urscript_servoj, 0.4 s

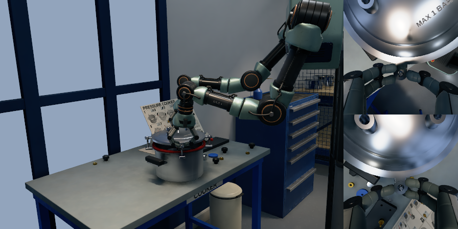R joints 36 -12 60 0 -90 -7, 614 -92 176, 8 18 -98, 97 22 11, 17, tips 0 -19 130, 12 15 132, -12 15 132. L joints 14 -7 93 -1 -98 24, 531 174 175, 16 -10 -98, -91 -39 -11, 17, tips 0 18 130, 12 -15 132, -12 -16 132. Torso joints 943. Base. Camera 182 1314 556, 31 -93 -20, -95 -31 -4
servoj([0.6200, -0.2078, 1.0486, 0.0000, -1.5778, -0.1170]) # right
rq_move(221) # right
set_thumb([0.000, -0.019, 0.130]) # right
set_index([0.012, 0.015, 0.132]) # right
set_middle([-0.012, 0.015, 0.132]) # right
servoj([0.2513, -0.1231, 1.6242, -0.0230, -1.7093, 0.4133]) # left
rq_move(220) # left
set_thumb([0.000, 0.018, 0.130]) # left
set_index([0.012, -0.015, 0.132]) # left
set_middle([-0.012, -0.016, 0.132]) # left
set_torso([0.943])
set_base([0.000, 0.000, 0.0000])

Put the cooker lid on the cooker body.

servoj([0.6202, -0.1997, 0.9826, 0.0086, -1.5088, -0.1224]) # right
rq_move(251) # right
set_thumb([0.000, -0.006, 0.123]) # right
set_index([0.012, 0.000, 0.120]) # right
set_middle([-0.012, 0.002, 0.124]) # right
servoj([0.2327, -0.1177, 1.5779, -0.0177, -1.6435, 0.4138]) # left
rq_move(251) # left
set_thumb([0.000, 0.005, 0.122]) # left
set_index([0.012, -0.003, 0.124]) # left
set_middle([-0.012, -0.003, 0.123]) # left
set_base([0.000, 0.000, -0.0002])
